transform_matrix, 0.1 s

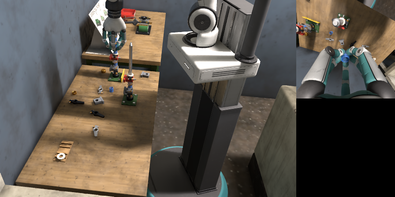R 401 -179 346, 1 0 -100, 81 58 1, 18, tips 0 -17 147, 15 -5 146, 10 14 146, -10 14 147, -17 -5 147. Base. Camera 618 1004 937, -26 -76 -60, -96 28 6
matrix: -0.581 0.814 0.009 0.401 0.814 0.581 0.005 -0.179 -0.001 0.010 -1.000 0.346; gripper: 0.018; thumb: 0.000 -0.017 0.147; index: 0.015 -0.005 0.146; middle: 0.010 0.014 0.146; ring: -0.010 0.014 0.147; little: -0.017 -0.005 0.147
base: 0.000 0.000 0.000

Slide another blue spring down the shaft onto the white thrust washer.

matrix: -0.567 0.824 -0.004 0.375 0.824 0.567 0.004 -0.204 0.006 -0.001 -1.000 0.386; gripper: 0.003; thumb: 0.000 -0.009 0.143; index: 0.008 -0.002 0.142; middle: 0.004 0.006 0.141; ring: -0.004 0.005 0.142; little: -0.007 -0.003 0.142
